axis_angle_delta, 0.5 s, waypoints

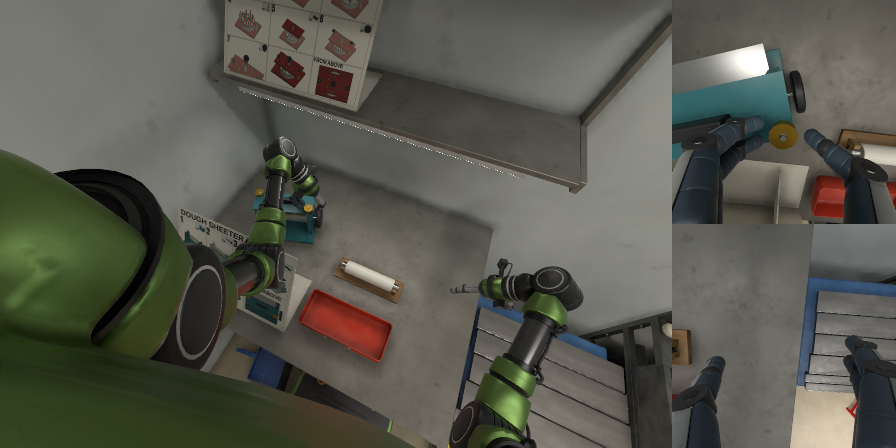R 518 -239 1003, 17 0 -98, 17 -98 3, 126, tips 0 -75 146, 12 74 147, -12 74 147. L 572 367 1023, 0 0 -100, 4 -100 0, 44, tips 0 31 145, 12 -30 146, -12 -30 146. Base. Head 26 57. Camera 98 31 1808, 48 24 -84, 44 -90 0

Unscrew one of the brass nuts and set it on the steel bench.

right position: 0.0 0.0 0.0
left position: 0.0 0.0 0.0; rotation: -0.07 0.13 -0.99 1.7; gripper: 3.5; thumb: 0.0 -0.5 0.0; index: 0.0 0.4 0.0; middle: 0.0 0.4 0.0
base: -0.1 -0.1 0.0
head: -0.2 0.0
